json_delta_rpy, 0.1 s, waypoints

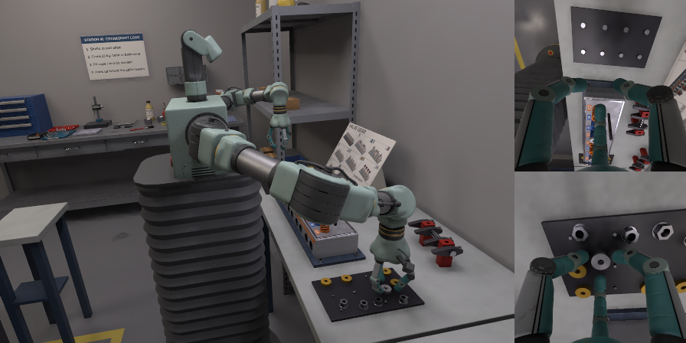R 463 -411 32, 0 0 -100, -82 57 0, 38, tips 0 -27 147, 23 14 147, -23 13 146. L 377 357 224, 0 0 -100, 82 57 0, 41, tips 0 28 146, 25 -14 146, -25 -14 147. Base. Camera 34 -1056 625, 15 93 -34, 98 -18 -6

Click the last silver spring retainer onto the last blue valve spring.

{"right": {"position": {"x": -0.2, "y": 0.2, "z": -9.3}, "rotation": {"roll": -0.1, "pitch": -0.1, "yaw": -0.6}, "grip": 0.16, "thumb": {"thumb_x": 0.0, "thumb_y": 5.0, "thumb_z": -2.0}, "index": {"index_x": -5.0, "index_y": -3.0, "index_z": -2.0}, "middle": {"middle_x": 5.0, "middle_y": -3.0, "middle_z": -2.0}}, "left": {"position": {"x": 0.1, "y": -0.2, "z": -0.1}, "rotation": {"roll": 0.0, "pitch": 0.0, "yaw": -0.4}, "grip": 0.28, "thumb": {"thumb_x": 0.0, "thumb_y": -0.7, "thumb_z": 0.0}, "index": {"index_x": -0.4, "index_y": 0.1, "index_z": -0.1}, "middle": {"middle_x": 0.5, "middle_y": 0.2, "middle_z": -0.9}}, "base": {"forward": 0.0, "left": 0.1, "turn_left": 0.0}}
